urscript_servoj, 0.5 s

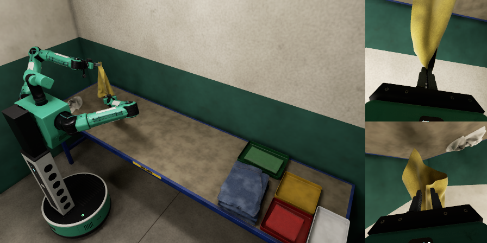R joints 98 40 -117 115 142 17 -51, 605 5 240, 49 85 -21, -86 50 1, 23. L joints 131 29 -102 114 58 -78 91, 622 60 523, 93 -2 -37, 2 100 0, 3. Torso joints 631. Base. Camera -601 -1577 1470, 65 43 -63, 55 -84 0
servoj([1.7124, 0.6996, -2.0416, 2.0067, 2.4721, 0.2977, -0.8872]) # right
rq_move(201) # right
servoj([2.2912, 0.5034, -1.7756, 1.9952, 1.0039, -1.3527, 1.5805]) # left
rq_move(248) # left
set_torso([0.631])
set_base([0.000, 0.000, 0.0000])

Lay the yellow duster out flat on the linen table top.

servoj([1.7104, 0.6841, -2.0411, 1.9948, 2.4755, 0.3008, -0.8837]) # right
rq_move(203) # right
rq_move(242) # left
set_base([0.000, 0.000, -0.0001])
